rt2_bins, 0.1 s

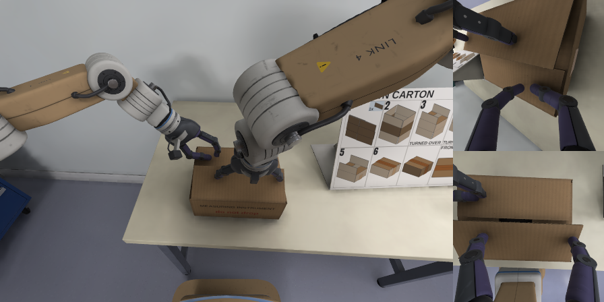R 371 -56 138, 31 -2 -95, -5 -100 0, 126, tips 0 -78 144, 0 77 145. L 454 44 121, 3 -57 -82, -4 82 -57, 9, tips 0 10 144, 0 -15 146. Base. Head 0 50. Camera 95 1 567, 64 0 -76, 0 -100 0

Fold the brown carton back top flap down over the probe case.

0 129 128 124 128 128 128 5 128 128 128 128 128 128 128 128 128 128 128 128 161 128 129 128 128 128 128 128 128 128 128 128
